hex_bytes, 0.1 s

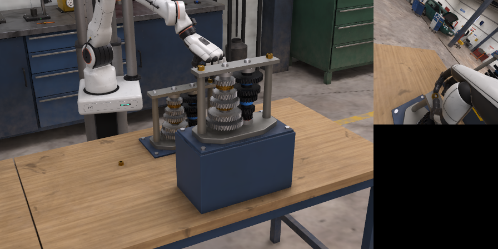R 74 656 1765, 0 100 0, 87 0 -49, 3, tips 20 49 154, 30 83 157, 9 63 108, -14 58 96, -30 56 86. Base. Camera 1676, -1 43 91, 100 2 0

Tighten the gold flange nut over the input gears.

800800800800800800FFF800800800800800800800800800800800800800800800800800800
